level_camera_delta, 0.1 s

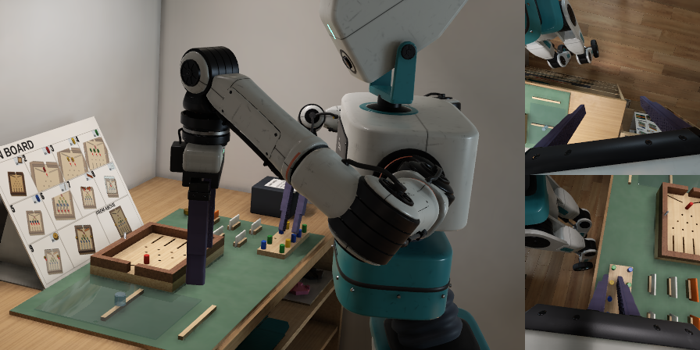R 106 661 1908, -14 92 -36, -93 0 37, 20. L -57 444 1134, 0 100 0, -2 0 -100, 128. Base. Camera 733, 2 27 96, 100 -7 0

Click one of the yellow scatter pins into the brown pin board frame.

R500507501500500500500 L500500500 B500500500
